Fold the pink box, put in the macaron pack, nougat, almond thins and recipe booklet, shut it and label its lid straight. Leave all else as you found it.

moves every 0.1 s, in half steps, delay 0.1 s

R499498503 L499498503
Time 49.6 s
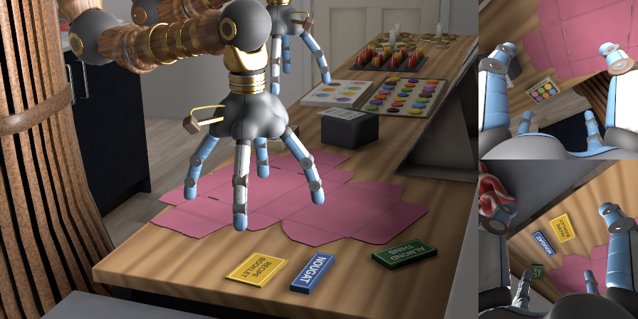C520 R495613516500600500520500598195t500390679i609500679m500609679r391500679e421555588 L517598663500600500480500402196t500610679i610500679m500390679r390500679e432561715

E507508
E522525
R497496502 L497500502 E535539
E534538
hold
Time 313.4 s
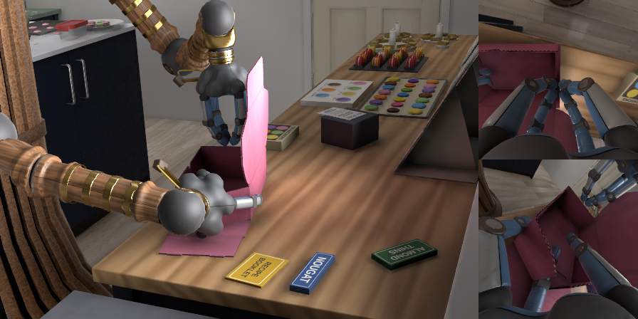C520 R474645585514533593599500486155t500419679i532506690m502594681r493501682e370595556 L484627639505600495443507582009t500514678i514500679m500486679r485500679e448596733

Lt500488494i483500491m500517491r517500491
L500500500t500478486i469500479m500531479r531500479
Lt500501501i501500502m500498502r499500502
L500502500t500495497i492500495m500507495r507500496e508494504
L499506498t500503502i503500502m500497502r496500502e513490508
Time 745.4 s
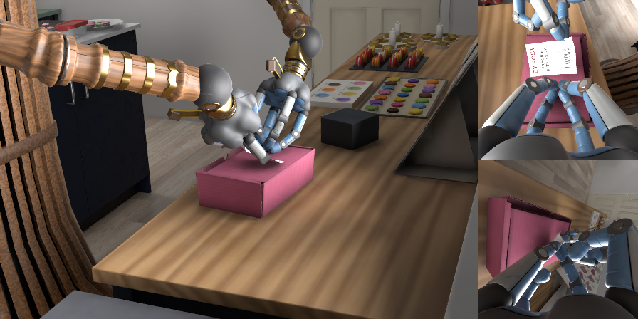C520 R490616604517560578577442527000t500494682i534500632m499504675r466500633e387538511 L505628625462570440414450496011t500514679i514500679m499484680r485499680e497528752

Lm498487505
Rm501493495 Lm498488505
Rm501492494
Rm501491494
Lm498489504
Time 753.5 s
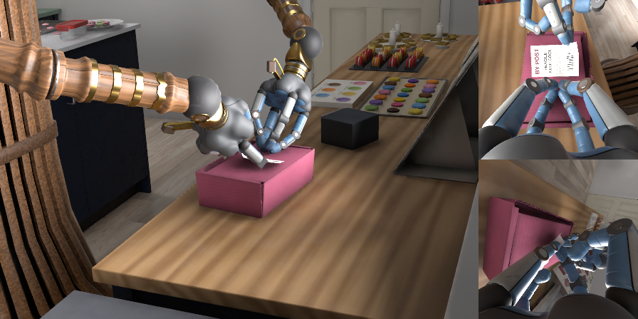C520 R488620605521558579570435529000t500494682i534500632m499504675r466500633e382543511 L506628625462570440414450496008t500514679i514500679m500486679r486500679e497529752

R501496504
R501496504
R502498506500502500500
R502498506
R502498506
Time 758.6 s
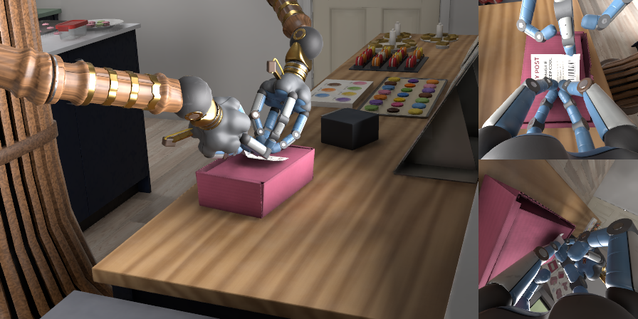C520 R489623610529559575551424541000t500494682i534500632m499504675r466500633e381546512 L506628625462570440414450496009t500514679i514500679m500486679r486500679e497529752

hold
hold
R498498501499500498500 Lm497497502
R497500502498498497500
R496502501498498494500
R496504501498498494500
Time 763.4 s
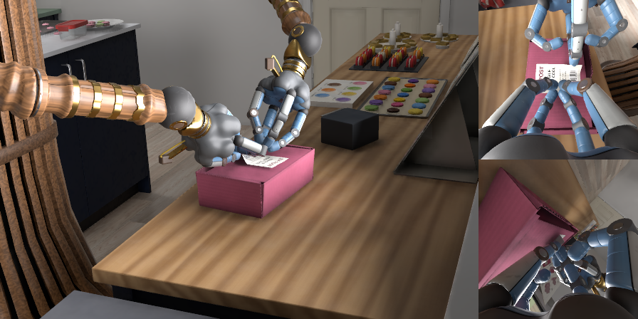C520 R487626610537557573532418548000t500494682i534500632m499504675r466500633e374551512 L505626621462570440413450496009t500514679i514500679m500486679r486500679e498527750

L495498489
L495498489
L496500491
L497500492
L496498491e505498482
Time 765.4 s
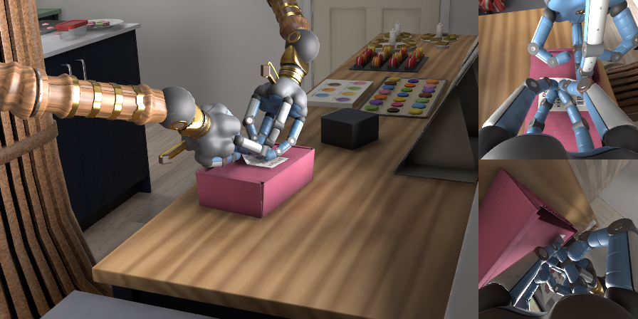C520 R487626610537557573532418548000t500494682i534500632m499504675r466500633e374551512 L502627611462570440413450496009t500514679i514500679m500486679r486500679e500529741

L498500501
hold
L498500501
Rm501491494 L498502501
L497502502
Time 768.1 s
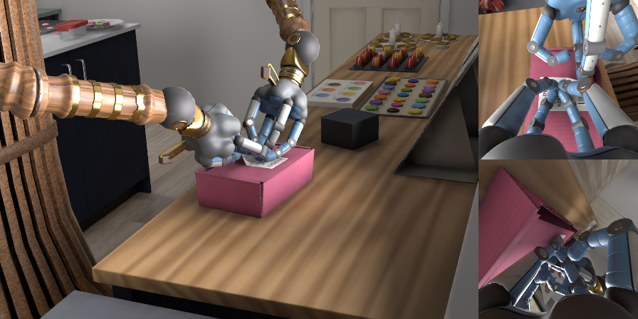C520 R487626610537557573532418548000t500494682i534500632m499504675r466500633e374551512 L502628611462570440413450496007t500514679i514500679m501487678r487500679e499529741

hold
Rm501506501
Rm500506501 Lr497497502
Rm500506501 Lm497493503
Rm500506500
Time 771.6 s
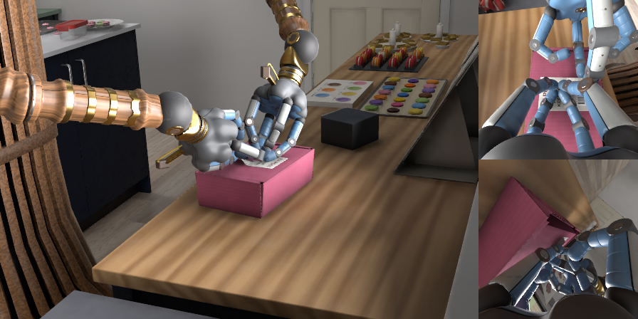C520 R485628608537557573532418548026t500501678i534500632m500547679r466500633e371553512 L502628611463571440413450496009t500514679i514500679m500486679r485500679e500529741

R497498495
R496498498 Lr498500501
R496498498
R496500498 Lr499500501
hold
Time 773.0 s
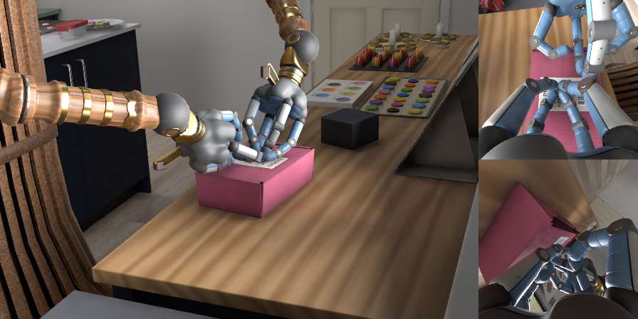C520 R484628606537557573532418548026t500501678i534500632m500547679r466500633e369553511 L502628611462571440413450496009t500514679i514500679m500486678r486500679e500529741

R475466468498500501500 L498504501m497492505
R475462464493500505500
R474460462489500508500
R474460462487498509500
R472460463489498508500e495430479 Lr500499500
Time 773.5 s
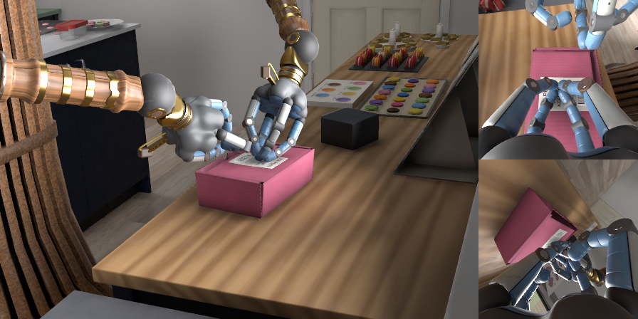C520 R478618596536562570535422551026t500501678i534500632m500547679r466500633e363540505 L502628611463571440413450496008t500514679i514500679m500487679r486500679e500529741

R471460459489500508500
R472462456487500509500 L496502501m498491504
R475462457489498508500 Lm498490504
R478460459490498507500e489446491
R476462458490500507500 L498504501m498491503r500500499
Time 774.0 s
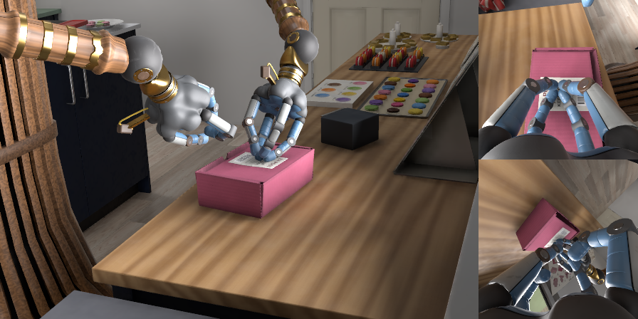C520 R470608584531572562541431560026t500501678i534500632m500547679r466500633e359521500 L502628611463571440413451496008t500514679i514500679m500486680r486499679e500529741

R471462459490500507500
R471462459490498507500e482452495 Lr500501500
R472464456490498507500
R473468458490500507500
R475472461492500506500e486462500
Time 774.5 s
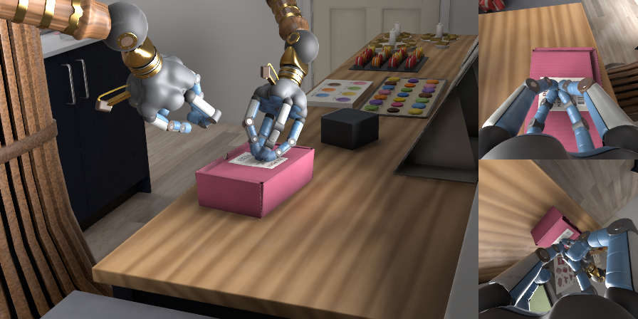C520 R463598571526580555545440567026t500501678i534500632m500547679r466500633e352506498 L502628611463571440413450496009t500514679i514500679m500486679r486500679e499529741

R483478468493498505500 L498504501m497491504
R489484478495498503500
R495490489497500502500 L497502500r500499500
hold
R500500503 Lm497490505
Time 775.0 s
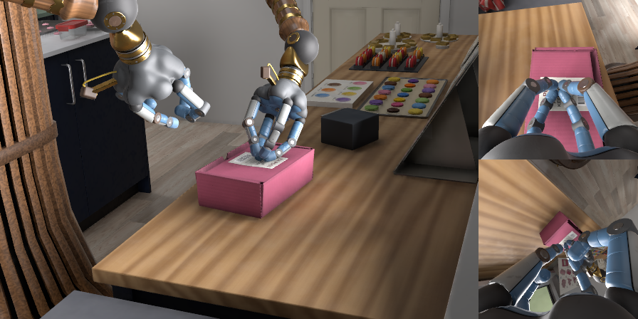C520 R458593563523584550546446570026t500501678i534500632m500547679r466500633e348498498 L502628611463571440413451496008t500514679i514500679m500487678r487500679e500529741

L497504502
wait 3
R500498503
hold
hold
Rt500499500
Rt500484507i504500513m500509503r496500513
Rt500448513i524500537m500529505r476500537
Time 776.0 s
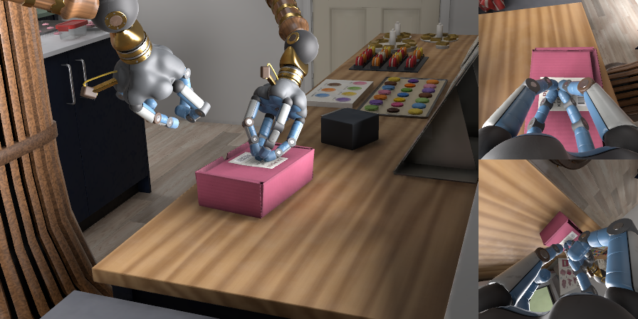C520 R459593563523584550547446570027t500500678i534500633m500547679r466500633e349498498 L502628611463571440413451496008t500514679i514500679m500486679r487500679e500529741

Rt500420508i555500545m500544503r444500545
Rt500412495i569500531m500552497r431500531
Rm500538495
Rt500470491
Rt500489495i508500498r492500498
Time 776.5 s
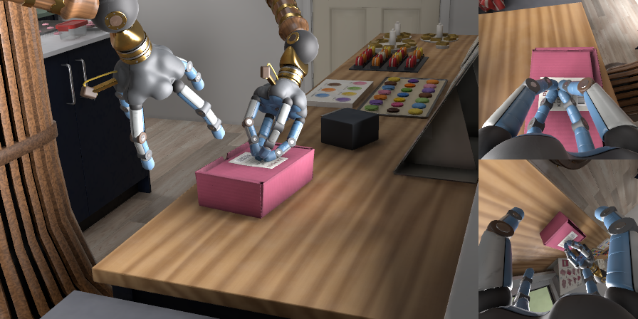C520 R459593563523584550547446570189t500398682i605500680m500606680r395500680e349498498 L502628611463571440413451496008t500514679i514500679m500486679r487500679e500529741

Ri503500499r497500499
Rt500497499
hold
hold
L498504501
L502502499
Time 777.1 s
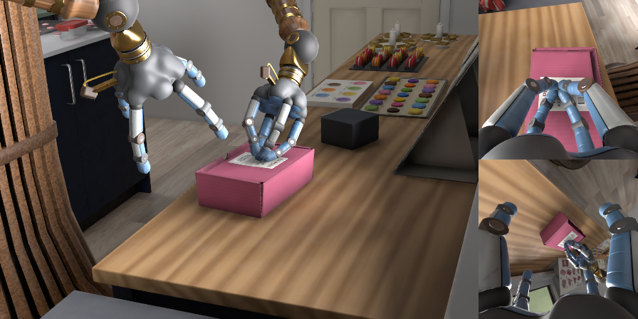C520 R459593563523584550547446570195t500390679i610500679m500610679r391500679e349498498 L502628611463571440413451496008t500514679i514500679m500486679r487500679e500529741

L504502495
L505502494
L507502493
L508502494m498489505
L508502494m499489505
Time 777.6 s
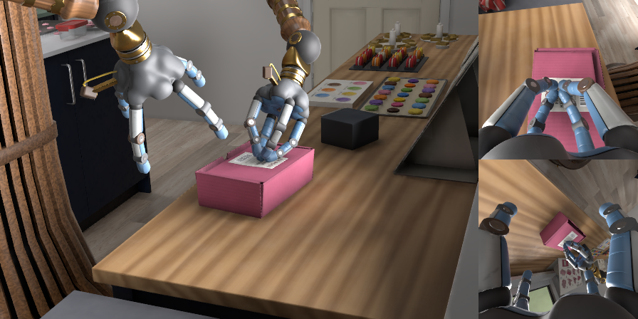C520 R458593563523584550547446570195t500390679i610500679m500610679r391500679e349498498 L503628610462571440413450496008t500514679i514500679m499487679r486500679e500530740

L510502493
L509502491m499488505
L507502493
L504502492
L499502491m499488505
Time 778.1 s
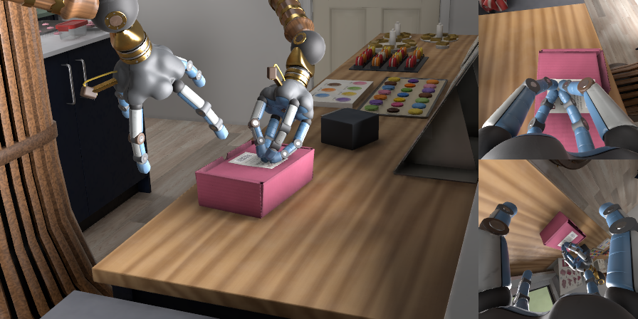C520 R459593563523584550547446570195t500390679i610500679m500610679r391500679e349498498 L506628608462571440413450496008t500514679i514500679m499487679r486500679e500531737

L494502492
L493502490
L490502490m500489505
L490502490
L491502491
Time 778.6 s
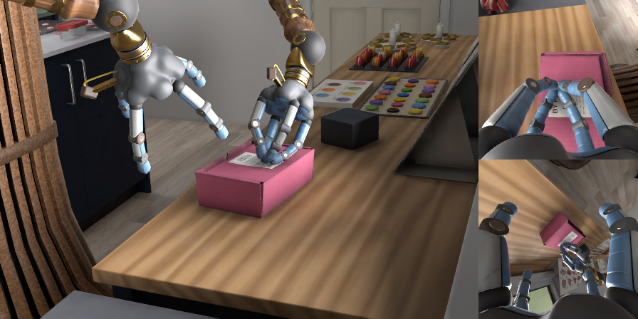C520 R459593563523584550547446570195t500390679i610500679m500610679r391500679e349498498 L505628605463571440413450495010t500514679i514500679m500485679r486500679e500531736

L491502491m498491504
L491504491m498492504
L490502490
L491502491m498493503
L493502493
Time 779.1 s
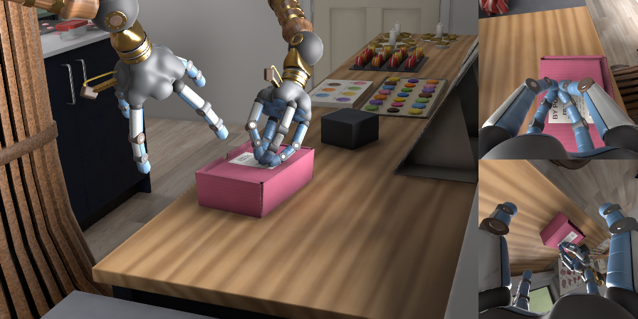C520 R459593563523584550547446570195t500390679i610500679m500610679r391500679e349498498 L504627602463571440413451495011t500514679i514500679m501484680r486500679e501531734

L492502496m497494502
hold
Lm497495502
Lm497496502
hold
L495502503m497497502
L493502505
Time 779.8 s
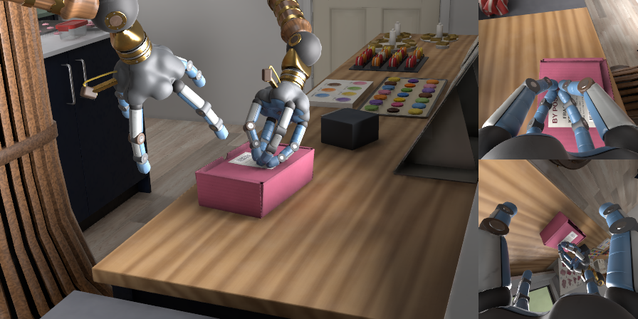C520 R459593563523584550547446570195t500390679i610500679m500610679r391500679e349498498 L503627601463571440413451495011t500514679i514500679m501484680r486500679e501531733

L490502507m496498501
L486502508
L487502509m496498500
L489502508m496499500
L490500510
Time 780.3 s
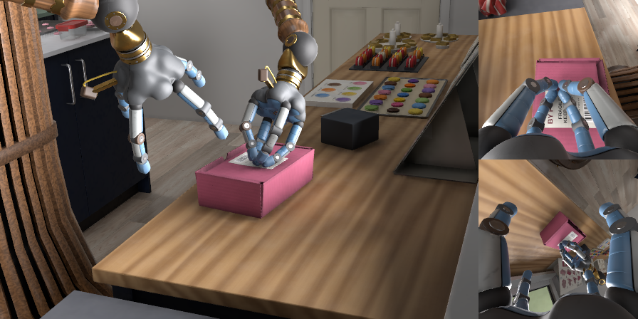C520 R458593563523584550547446570195t500390679i610500679m500610679r391500679e349498498 L500628603463571440413451496010t500514679i514500679m500485679r486500679e501530734

L490500510m496498501
L489500508
L489500508m497498501
L490502510
L489502508m497499501
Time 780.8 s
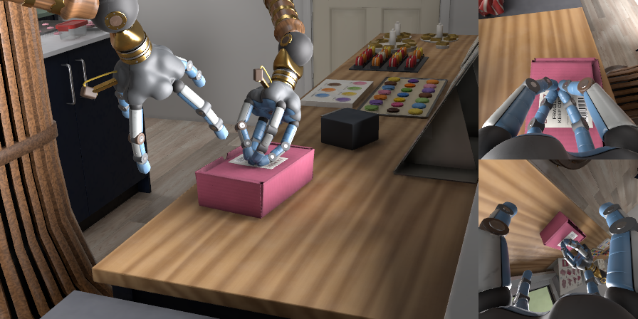C520 R459593563523584550547446570195t500390679i610500679m500610679r391500679e349498498 L498628604463571440413451495009t500514679i514500679m499486679r486500679e500530736

L487500509
L487500509
L490502510
L490502510m498498501
L489500508
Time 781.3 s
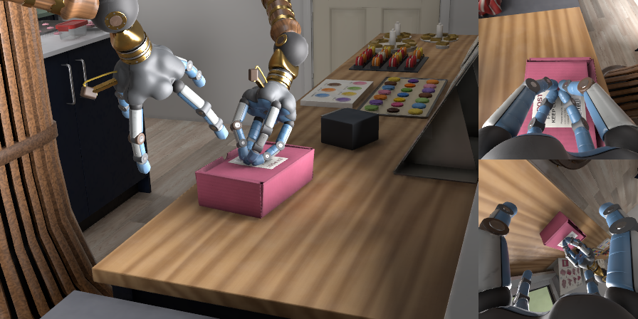C520 R459593563523584550547446570195t500390679i610500679m500610679r391500679e349498498 L495628606463571440413451496008t500514679i514500679m500487679r486500679e500529738

L489500508
L489502508m498497501
L487502509
L487500509
L489500508r499500500
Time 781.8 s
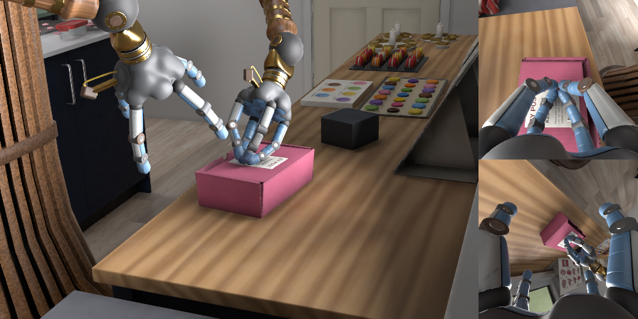C520 R459593563523584550547446570195t500390679i610500679m500610679r391500679e349498498 L493628608463571440413451495008t500514679i514500679m500487678r487500679e500529740

L489500508
L489502508m497497502
L489502508
L487502509
L487502509
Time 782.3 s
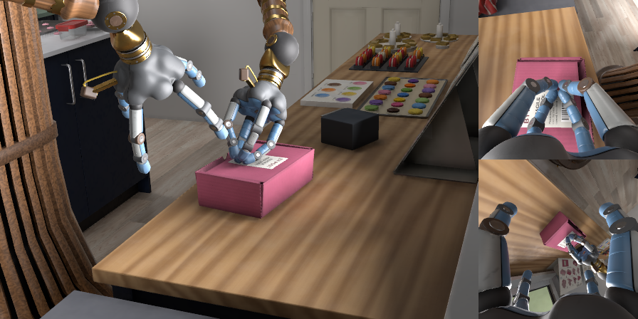C520 R459593563523584550547446570195t500390679i610500679m500610679r391500679e349498498 L490628609463571440413451496008t500514679i514500679m500486679r487500678e500528742

L488502511
L490502510r499500501
L489500508
L487500509
L490502510r498500501
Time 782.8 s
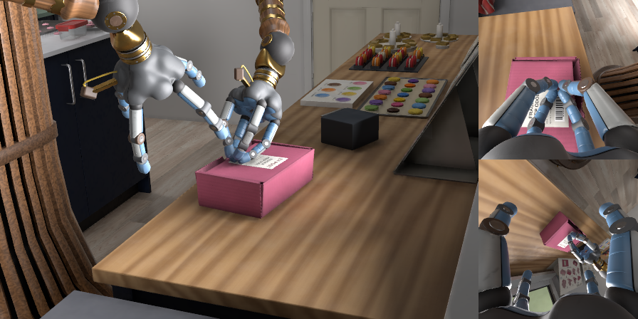C520 R459593563523584550547446570195t500390679i610500679m500610679r391500679e349498498 L487628611463571440413451495008t500514679i514500679m501486679r487500679e500528744

R498498504 L492502510m496497501
L496502512
L500502514m495496501
L503500515
L505500514r497499501
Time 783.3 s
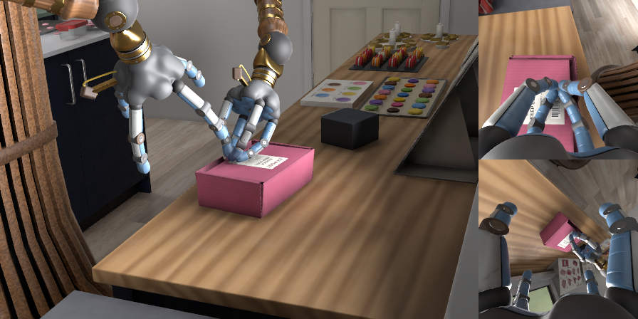C520 R458593563523584550547446570195t500390679i610500679m500610679r391500679e349498498 L487629614463571440413450496008t500514679i514500679m500487678r487501679e499527746

L506502513
L506502513
L506502513
L506502513m497495503r498498501
L506500513
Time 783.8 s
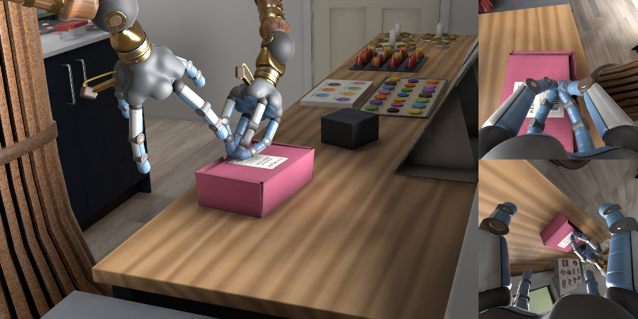C520 R458593563523584550547446570195t500390679i610500679m500610679r391500679e349498498 L488629617463571440413450496007t500514679i514500679m499487678r486501679e498528749

L506500513m498494503
L506502513m498494503
L505502511r498498501
L505502511
L506502513
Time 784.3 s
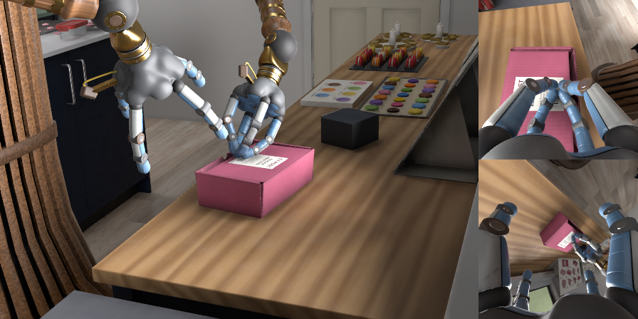C520 R458593563523584550547446570195t500390679i610500679m500610679r391500679e349498498 L490629619462571440413450496008t500514679i514500679m500487678r486500679e497529751

L498498501m497494503r498498502
Lm497493503
Lm498494503r499499501
hold
Lm499495502
hold
L500502503m500495502r500500499
L502502506
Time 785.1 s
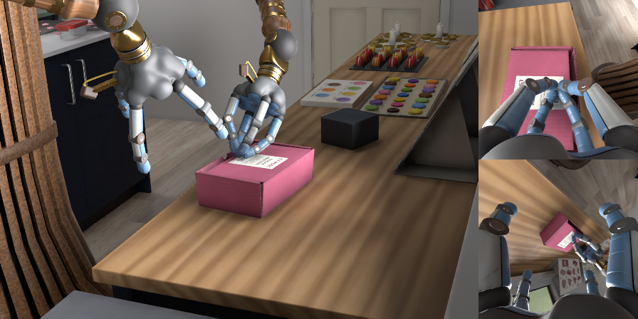C520 R458593563523584550547446570195t500390679i610500679m500610679r391500679e349498498 L490628619463571440413450495009t500514679i514500679m499486679r485499680e497528752

L506500508
L507500510
L507502510r500501500
L507502510
L508500511
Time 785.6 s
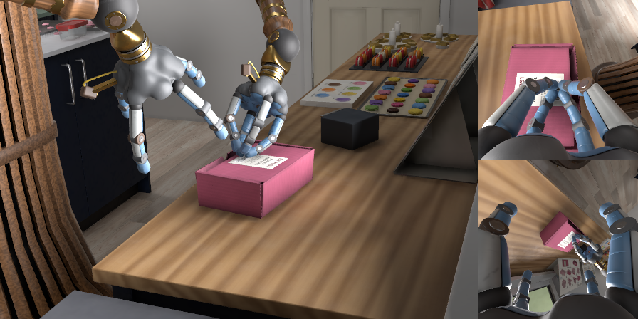C520 R458593563523584550547446570195t500390679i610500679m500610679r391500679e349498498 L492628621462571440413450496009t500514679i514500679m501486679r486500679e497529753

L510500508
L510502503m497496503
L509502499
L509500496r500499500
L511500495
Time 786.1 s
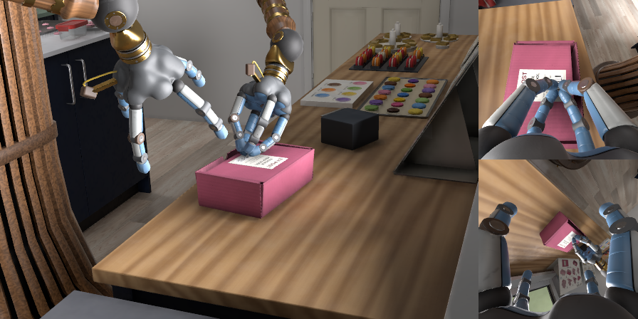C520 R458593563523584550547446570195t500390679i610500679m500610679r391500679e349498498 L494629622462571440413450496007t500514679i514500679m500488679r486501679e496530754

L511502495m498493503
L511502495m499492503
L511500495
L508500494m499491503
L508502494
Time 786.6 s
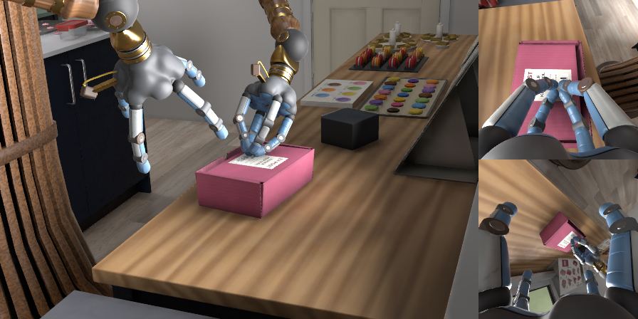C520 R458593563523584550547446570195t500390679i610500679m500610679r391500679e349498498 L497629620462571440413450496007t500514679i514500679m499488678r486501679e497531752

L509502496m499491504
L509502496
L510500493r500498501
L510502493
L508502494m499491504
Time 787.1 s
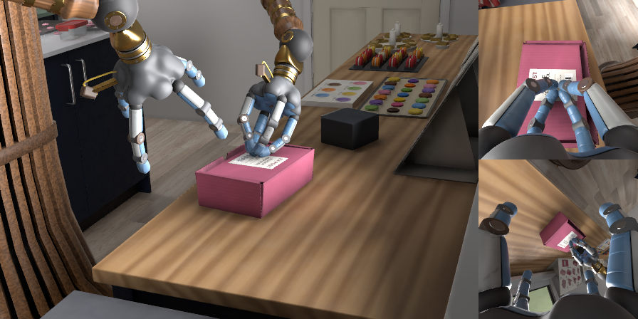C520 R458593563523584550547446570195t500390679i610500679m500610679r391500679e349498498 L500628619462571440413450495008t500514679i514500679m500487678r486500679e497532750

L498498501
Lm499490505
hold
Lr500501500
hold
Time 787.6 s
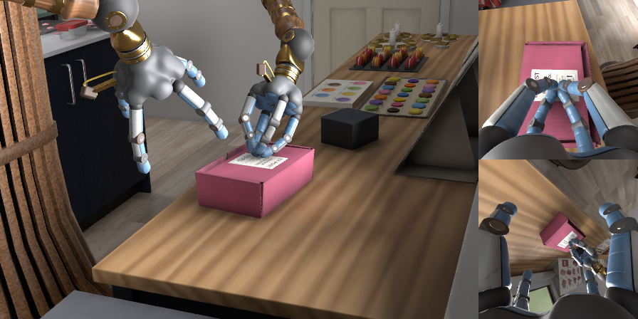C520 R458593563523584550547446570195t500390679i610500679m500610679r391500679e349498498 L500628618463571440413450495010t500514679i514500679m501485680r486499679e497532750

Lm498493503
L500502500
L503502498
L506502498m498493503
L508502497m498493503
L508500494
L510500493
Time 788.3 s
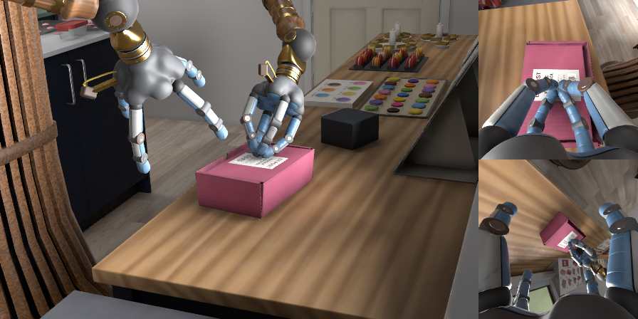C520 R458593563523584550547446570195t500390679i610500679m500610679r391500679e349498498 L501628618462571440413450496008t500514679i514500679m500486679r486500679e497533749

L511502495
L511502495
L509500496m499492504
L509500496
L510502493m500492504
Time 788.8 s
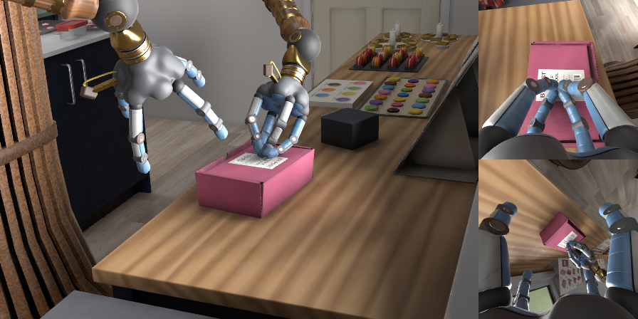C520 R458593563523584550547446570195t500390679i610500679m500610679r391500679e349498498 L504628616462571440413450496008t500514679i514500679m499487678r486500679e497534747

L510502493
L508500494m500491504
L508500494r500499499
L511502495
L511502495
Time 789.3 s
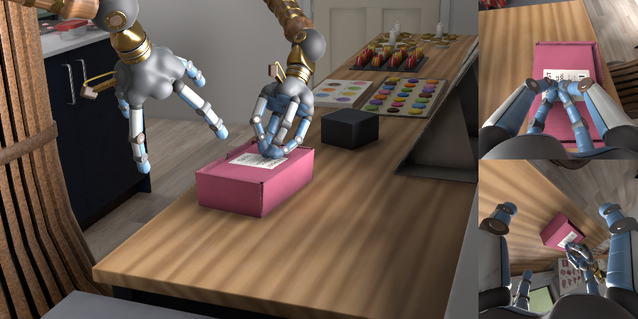C520 R458593563523584550547446570195t500390679i610500679m500610679r391500679e349498498 L507628614462571440413450496008t500514679i514500679m500487679r487500679e498535745

L508502494
L507500495m498491504
L505500497m498490504r499500501
hold
hold
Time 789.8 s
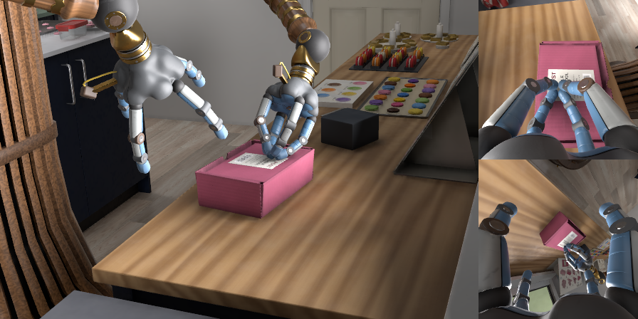C520 R458593563523584550547446570195t500390679i610500679m500610679r391500679e349498498 L509628613462571440413450496008t500514679i514500679m500487678r486500678e498536743

L499488506
L500478510m499490505
L501466516m499494503
L502454520m501505498
L503446525m501508496e502468520
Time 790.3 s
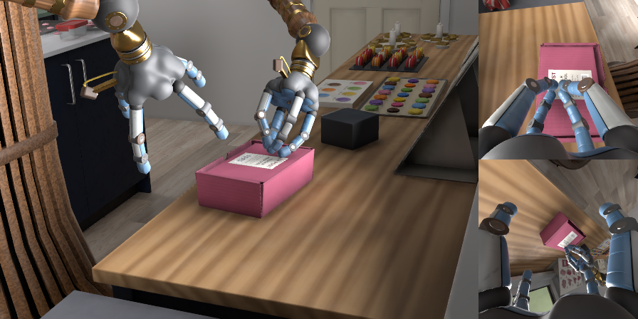C520 R459593563523584550547446570195t500390679i610500679m500610679r391500679e349498498 L509624614463571440413450495017t500514679i514500679m499477683r486500679e498533746

L501444526m501508496
L502444528
L505446528
L507446531m500501500e498470521
L503454529
